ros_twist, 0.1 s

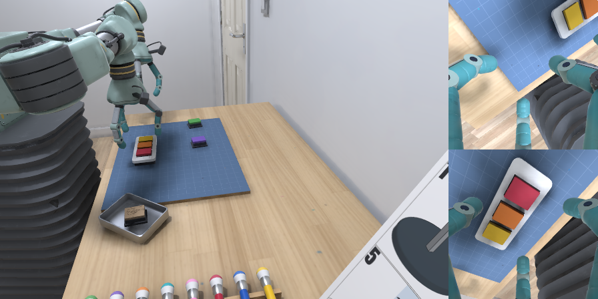R 410 -34 80, 1 0 -100, -97 -22 -1, 97, tips 0 -57 146, 49 28 146, -49 28 147. L 388 168 126, 10 -33 -94, 17 -92 34, 65, tips 0 40 147, 35 -20 146, -35 -20 147. Base. Camera 668 -758 412, -3 88 -47, 100 2 -3

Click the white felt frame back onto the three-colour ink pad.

right_twist: {linear: {x: 0.008, y: -0.062, z: 0.076}, angular: {x: 0.00, y: 0.00, z: 0.00}}
right_gripper: {position: 0.098}
right_thumb: {thumb_x: 0.000, thumb_y: 0.000, thumb_z: 0.000}
right_index: {index_x: 0.000, index_y: 0.000, index_z: 0.000}
right_middle: {middle_x: 0.000, middle_y: 0.000, middle_z: 0.000}
left_twist: {linear: {x: 0.000, y: 0.000, z: 0.000}, angular: {x: 0.00, y: 0.00, z: 0.00}}
left_gripper: {position: 0.065}
left_thumb: {thumb_x: 0.000, thumb_y: 0.000, thumb_z: 0.000}
left_index: {index_x: 0.000, index_y: 0.000, index_z: 0.000}
left_middle: {middle_x: 0.000, middle_y: 0.000, middle_z: 0.000}
cmd_vel: {linear: {x: 0.000, y: 0.000}, angular: {z: 0.00}}
